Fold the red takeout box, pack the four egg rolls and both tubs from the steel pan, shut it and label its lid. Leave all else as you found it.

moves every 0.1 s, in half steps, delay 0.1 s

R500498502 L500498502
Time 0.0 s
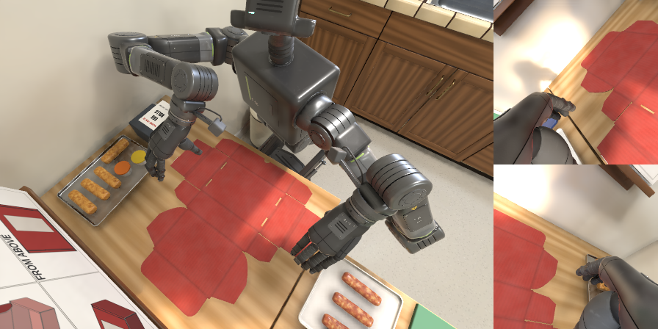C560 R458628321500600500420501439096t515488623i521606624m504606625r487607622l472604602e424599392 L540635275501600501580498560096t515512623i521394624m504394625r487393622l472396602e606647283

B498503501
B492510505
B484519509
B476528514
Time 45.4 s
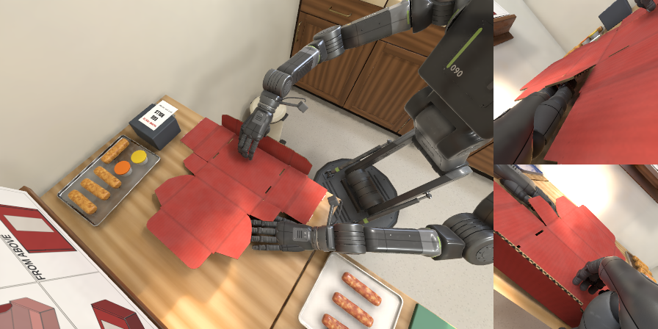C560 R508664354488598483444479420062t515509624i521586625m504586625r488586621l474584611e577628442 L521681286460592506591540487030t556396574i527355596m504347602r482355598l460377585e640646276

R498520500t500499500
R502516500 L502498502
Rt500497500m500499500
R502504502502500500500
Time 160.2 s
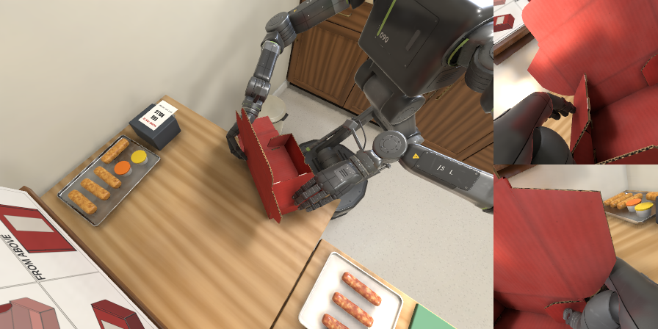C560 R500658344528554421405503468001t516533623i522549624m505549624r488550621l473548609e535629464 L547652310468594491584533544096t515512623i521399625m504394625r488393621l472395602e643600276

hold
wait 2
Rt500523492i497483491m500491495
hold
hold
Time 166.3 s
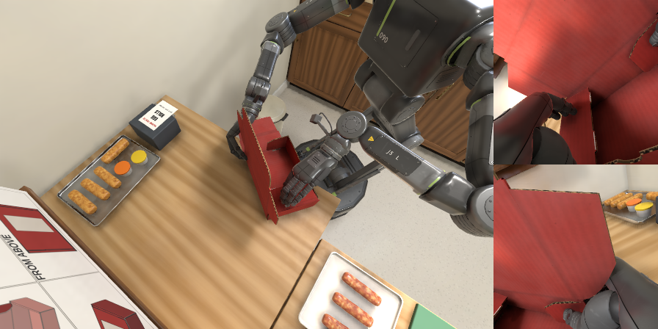C560 R500658344529554421405503468001t515533623i521549624m503549624r488549620l473548609e535629464 L538655312491594468587523544096t515514623i521402626m504394625r488393621l472395602e618609281

L502508487511506502500
L502508487511506504500
L504508487511504504500t500498501i500502501
L505510485513502502500i500503501
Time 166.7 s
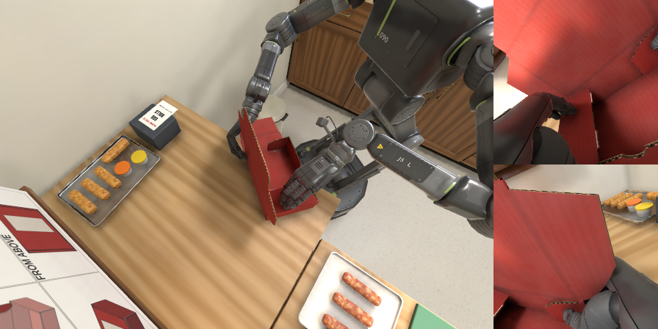C560 R500658344529554421405503468001t515533623i521549624m503549624r488549620l473548609e535629464 L538655311486596475588524541096t515513623i521400626m504393625r488393621l472395602e625607279

L505510483513502502500i499502500
L505510485510500500500m499502501
Lt500501500i498501500
Li498503501m498503501
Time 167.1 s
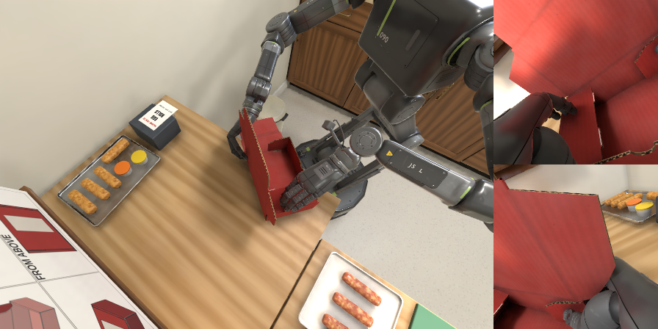C560 R500658344529554421405503468001t515532623i521549624m504549624r488549620l473548609e535629464 L539655309481596481588525540096t515511623i522400626m506392625r488393621l472395602e630605278

L501512494i498504501
Rt499521493i498485493m501494497 Li498502500m497504501
Rt499509498i499494498m501497499r500499500
Rt500499500i501500500m500501500r500501500 Lt500501500i499502501m497504502
Ri501501500l500501500 Li499502501
Rt500499499i500502499m499502499r500502500l500503500
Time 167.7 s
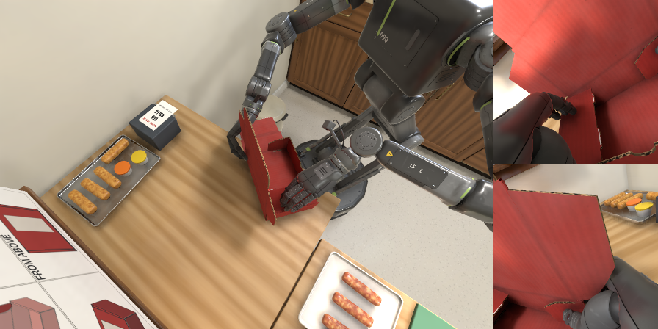C560 R500658344529554421405503468003t516531624i521549625m504549624r488549620l473548609e535629464 L539655309481596481588525540096t515512623i520401626m505392625r488393621l472395602e631605278

Rt499498500i500503500m500502500r500503500l500504500 Lm498505501
Rt499496500i500505500m500505500r500506500l500505500 L503512495i500500499m498506501
Rt499490500i500514500m500515501r500516501l499516501 Li500498499
Rt499484500i500520501m500520501r500520501l499521500 Li500497498
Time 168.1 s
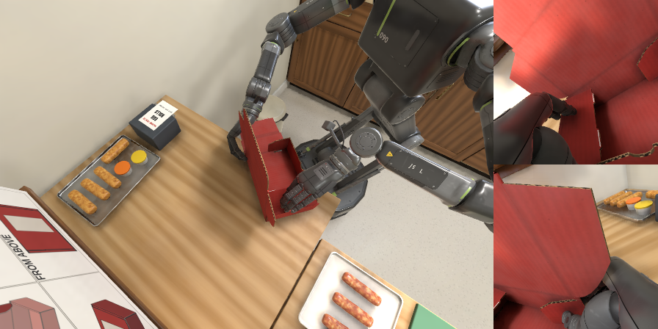C560 R500659344529554421405504468010t515528624i522553625m503552624r488552620l473552609e535630464 L539655309481596481588526540096t516513623i520402626m503392625r488393621l472395602e631605278

Rt500480500i499517501r500516501l500522500 Li501495498m499506501
Rt500483500i499513501m501513501r500511500 Li501494498
Rt500494500r500507500l501508500 Li501493497
Rt500503500 Li501492497m499507502
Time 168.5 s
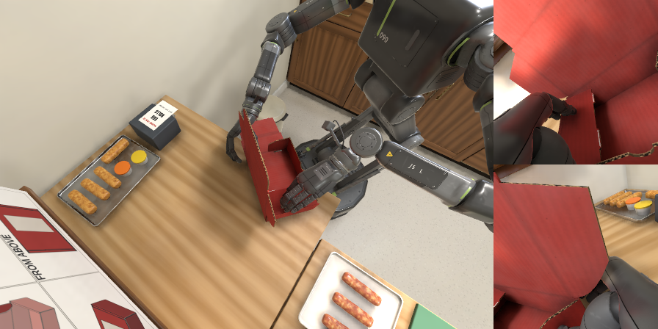C560 R500659344528554421405504468050t515508624i521573626m504572625r488572621l472576609e535630464 L539655309481596481588525541096t515512623i520401626m503392625r488393621l472395602e631605278

R514496508502506498500t500506501 L504514499i501491497m499508502
R527494518504514497500t501506501 L502514502i501492497
R522492535508512499500 L503516504i501493497m500509502
R502494546510506500500
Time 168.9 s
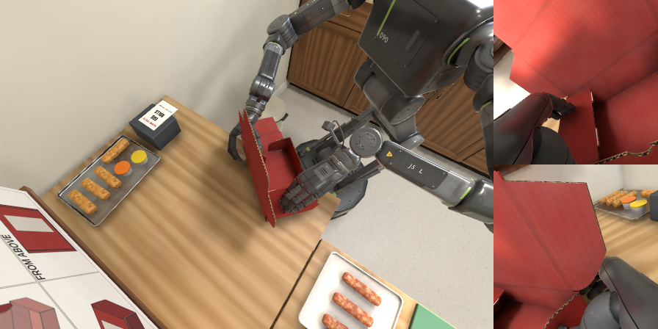C560 R504659347524556421404505474050t515511625i521576626m504577625r488577621l473579609e539634467 L539655309481596481588526541096t515513623i521394624m503391625r488393621l472395602e630606278

R491496552513500502500e489476542 Li500499499m500510502
R491496554513498504500t500502500e487470545 Lm500511502
R500488561514492522500t500503500e494474558 Li500499500
R512480569511482543500t500504500 Lm501512502
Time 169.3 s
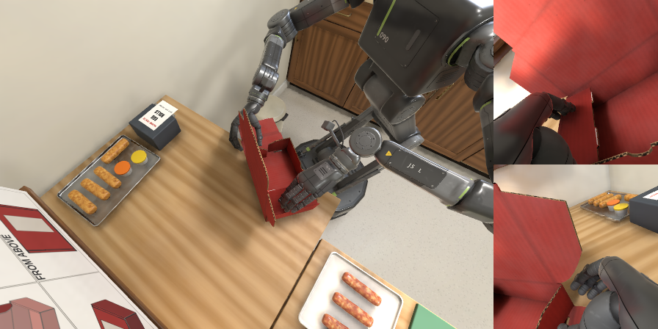C560 R503658357523562425403506475049t515513625i521576626m504577625r488577621l473579609e537630474 L539655309481596480587526541096t515513623i521396625m503391625r488393621l472395602e630606278

R521480575509474553500 Lm501512503
R522482577506470556500
R515494573499466555500 Lm501513503
R507508566494460550500
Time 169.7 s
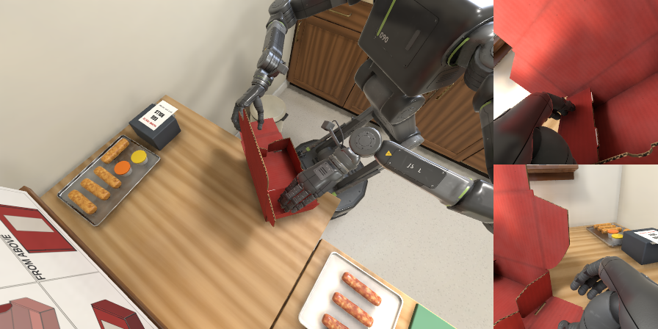C560 R506654372510573432412474460045t515516625i521576626m504577625r488577621l473579609e540626491 L539655309481596480587526541096t515512623i521394624m503391625r488393621l472395602e630606278

R502518560490456546500
R499520555487454545500 Lm502514503
R499524555487454545500 Lm502515503
R497526555487454545500
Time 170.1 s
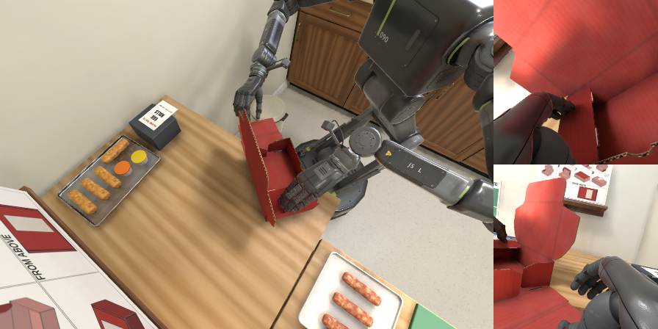C560 R507657386504571430443444440045t515516625i521576626m504577625r488577621l473579609e543620504 L539655309481596480587526541096t515512623i521394624m503391625r488393621l472395602e630606278

R499526555487452545500e501496504 Lm502516502
R501526553487452543500
R502542544490460536500 Lm501516502
R502560532493470528500
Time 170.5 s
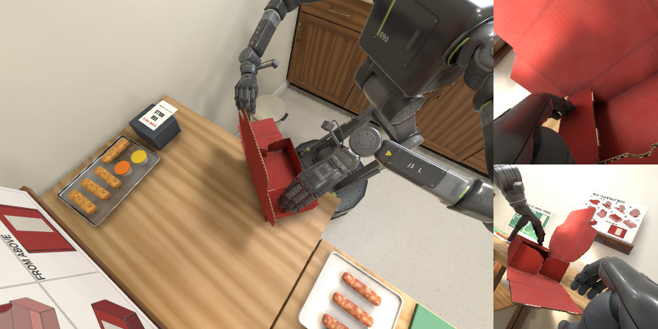C560 R507662397506566425487426433045t515516625i521576626m504577625r488577621l473579609e544618506 L538655309481596480587526541096t515512623i521394624m504392625r488393621l472395602e630606278

R502572514496482515500 Lm501516502
R500572500499492506500
R499552496
Lm501517502
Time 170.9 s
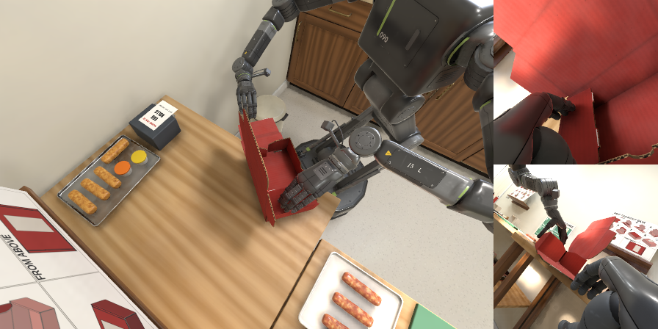C560 R507678402508565424507424436045t515516625i521576626m504577625r488577621l473579609e544627498 L538655309481596480587526541096t515512623i521394624m504393625r488393621l472395602e630606278

hold
hold
hold
hold
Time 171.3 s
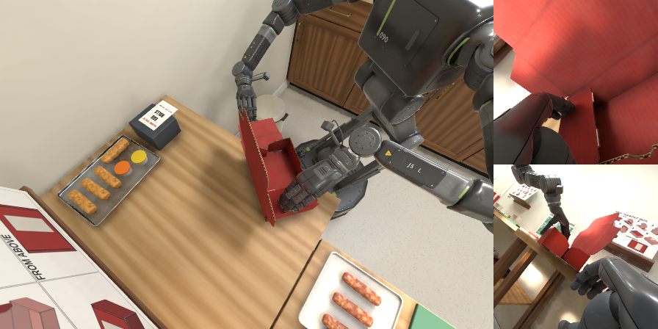C560 R507679402508565424507424436045t515516625i521576626m504577625r488577621l473579609e544627498 L538655309481596480587526541096t515513623i521394624m504393625r488393621l472395602e630606278

R500498498 Lm501517502
hold
R502498498 Lm501518502
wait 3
R506496479
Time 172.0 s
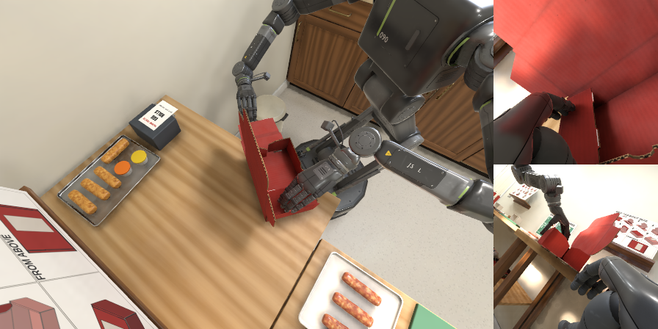C560 R507679401508565424507424436045t515516625i521576626m504577625r488577621l473579609e544627498 L538655309481596480587526541096t515513623i521394624m504393625r488393621l472395602e630606278

R515492459
R518484450498500498500 Lm502519502
R512476461
R509462472496500501500
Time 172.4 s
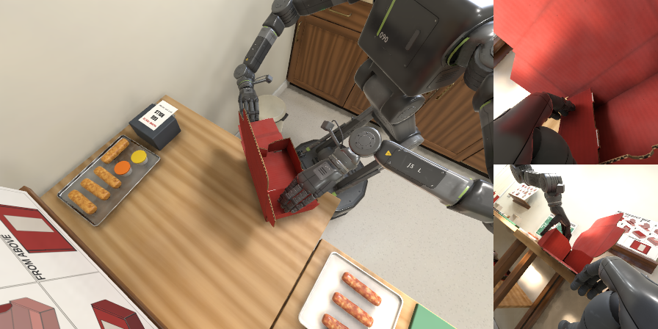C560 R509677395508564424506423436043t515516625i521576626m504572624r488577621l473579609e543627496 L538655308481596480587526541096t515513623i521394624m503394625r488393621l472395602e630606278

R507450481496500501500m500507501 Lt500499500
R505446485m500508501 Lm502515502
R505446483498498498500m500508501
R504446479m500507501 Lm503514502
